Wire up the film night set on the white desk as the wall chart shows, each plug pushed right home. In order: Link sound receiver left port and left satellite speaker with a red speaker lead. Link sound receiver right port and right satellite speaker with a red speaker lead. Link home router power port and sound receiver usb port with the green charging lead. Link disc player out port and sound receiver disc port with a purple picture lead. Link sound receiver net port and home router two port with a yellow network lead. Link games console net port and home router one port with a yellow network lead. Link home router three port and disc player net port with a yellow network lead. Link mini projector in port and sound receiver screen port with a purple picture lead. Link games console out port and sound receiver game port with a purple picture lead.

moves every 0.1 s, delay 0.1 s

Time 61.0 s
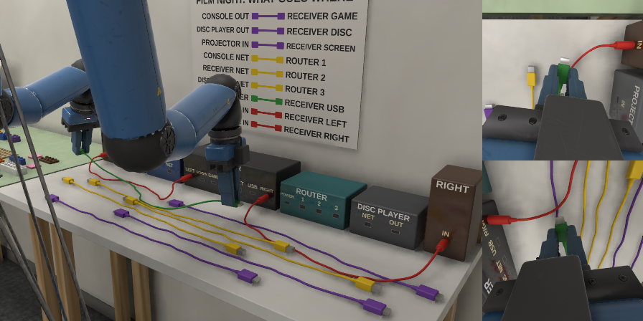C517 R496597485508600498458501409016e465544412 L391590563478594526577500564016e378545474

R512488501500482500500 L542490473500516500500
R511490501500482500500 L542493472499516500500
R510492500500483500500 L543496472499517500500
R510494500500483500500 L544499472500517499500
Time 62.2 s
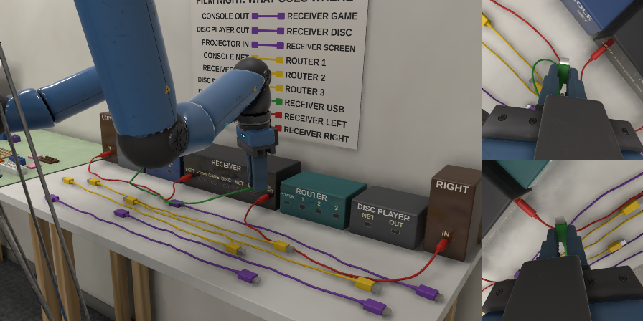C517 R511590486507600504537501407016e469543414 L449582527502594534600500495016e382546465

R510509500500483500500 L544497471500517499500
R510512500500483500500 L543498472499516499500
R510513501500483500500 L542499473499516499500
R510513501500484500500 L543498473500517500500
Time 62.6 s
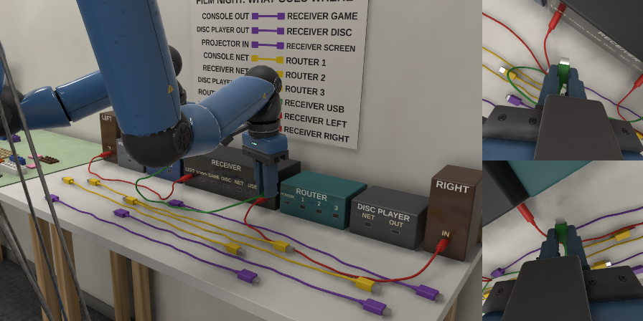C517 R515594486506600505560501420016e470543414 L468580515510594533595500470016e389545466

R509513501500486500500 L542498473500516500500
R508513502500489500500 L539499476499515499500
R507513504500491500500 L534502483499514499500
R506512507500493500500 L524508495500511500500
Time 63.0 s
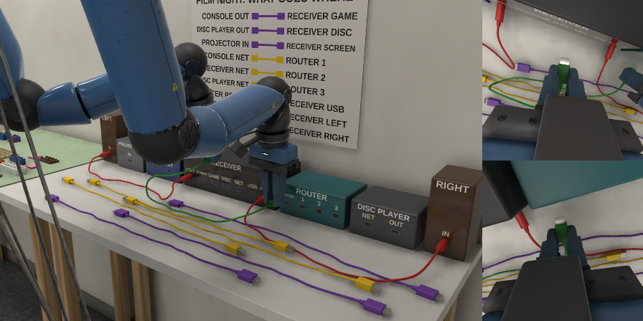C517 R519599487504600506575501433016e472542415 L486579504518594529585500448016e399542466

R505511507500495499500 L514512504500508500500
R503507504501497499500 L506509505500505499500
hold
R500501500500500500500
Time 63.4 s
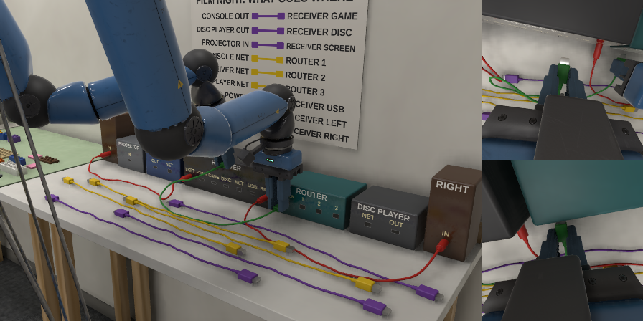C517 R521602489504600507579501439016e474541418 L492582505521594527579500439016e404541467

hold
hold
hold
R500501502
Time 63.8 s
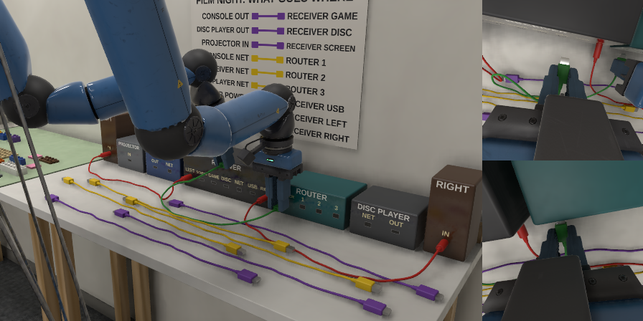C517 R521602489504600507579501439016e474541418 L491582505521594527579500439016e403541467

R500501503500500501500
R501501503
R502502503
R503502503
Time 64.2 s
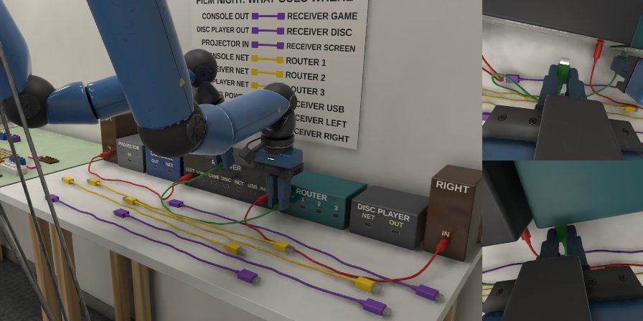C517 R522602490503600507579501439016e475541419 L491582505521594527579500439016e403541467

R503502504
R503501504
R502502504
R503502505
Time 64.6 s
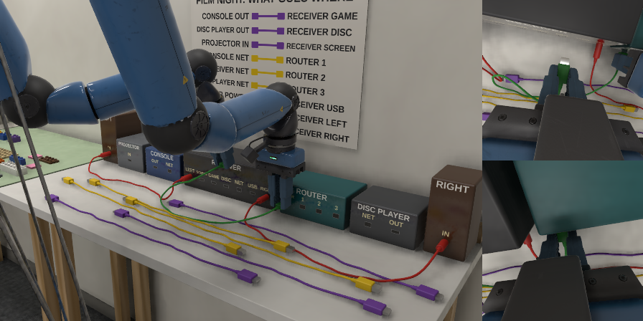C517 R523602492503600506579501439016e476540421 L491582505521594527579500439016e403541467

R504502506
R505502506
R506502507
R507502508
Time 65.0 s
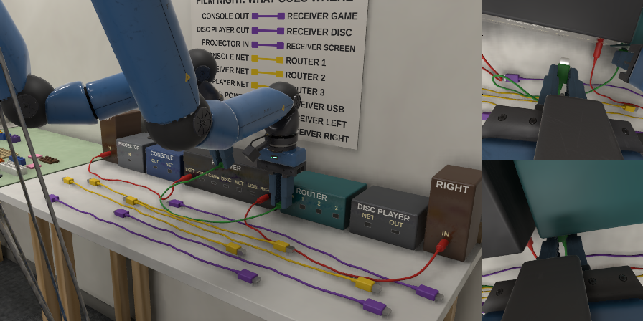C517 R523602493503600506579501439016e477539422 L491582504521594527579500439016e403541467

R506502507
R507502508
R508502509
hold
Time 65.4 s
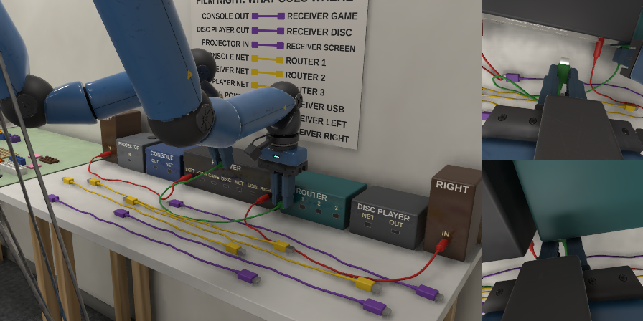C517 R524602493502600505579501439016e478538424 L491582504521594527579500439016e403541467

R502503502500500500500 L502503502
hold
hold
hold
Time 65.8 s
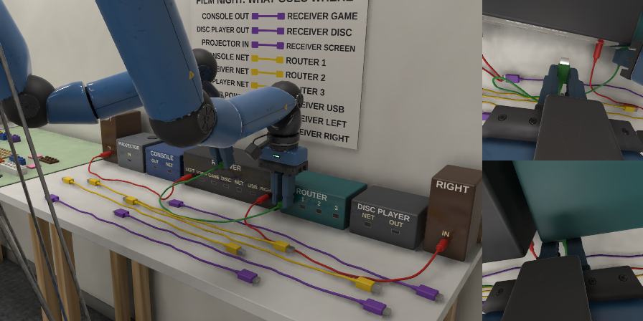C517 R524602493501600504579502439016e479538424 L491582505521594527579500439016e403541467

hold
hold
hold
R502503502500500500515
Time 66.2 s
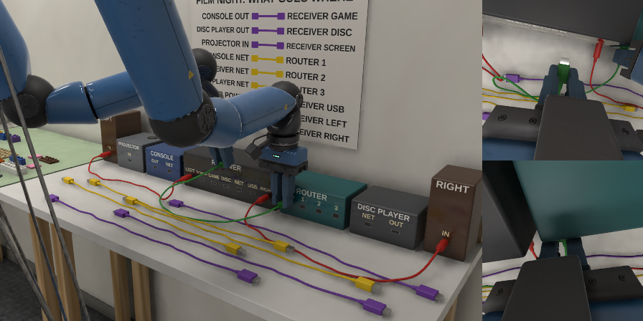C517 R524602493501600504579501439016e479538424 L491582505521594527579500439016e403541467

R502503502500500500509
hold
hold
R501501501
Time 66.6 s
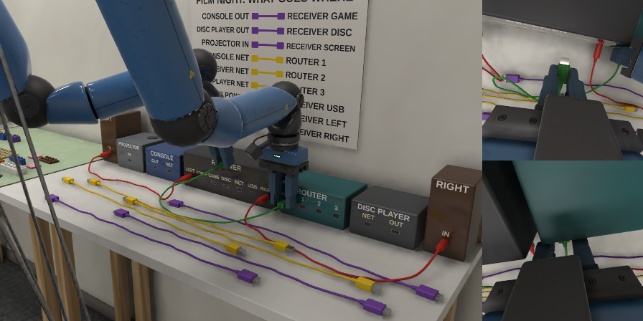C517 R524602494501600504579502439031e479538425 L491582505521594527579500439016e403541467

R500489499502503499500
R500478497504506497500
R505477489506512494500
R511483480508517492500 L501502499
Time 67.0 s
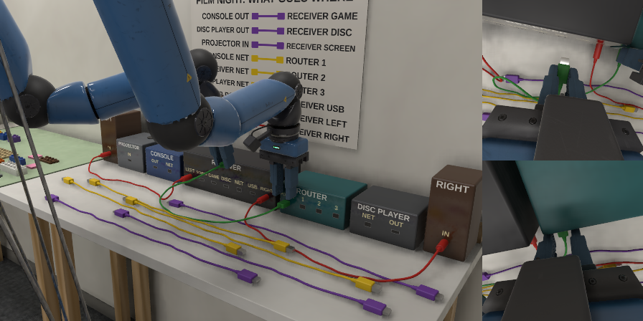C517 R525595493505600508575502433025e477539422 L491582505521594527579500439016e403541467

R515492474509519490500 L510503498
R517499472508519489500 L518507498
R514502476506516491500 L519520497
R510502483504512493500 L516534497
